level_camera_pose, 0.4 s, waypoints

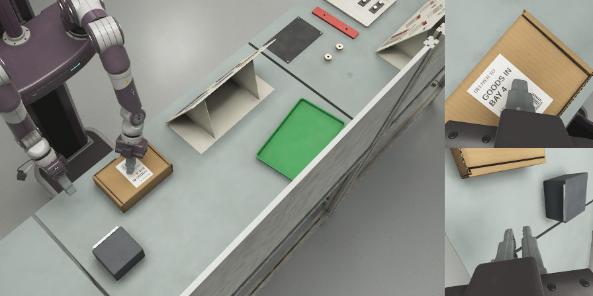R -439 1451 651, 43 81 -40, 58 -59 -57, 13. L -258 1488 746, -11 89 -44, -97 0 25, 0. Base. Camera 1578, 3 87 49, 100 -4 0
R390863413543581460558441443013 L436872437489589456403500525000 B500500500

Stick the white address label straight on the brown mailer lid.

R390862412541582460558442443013 L430875442489589457403500525001
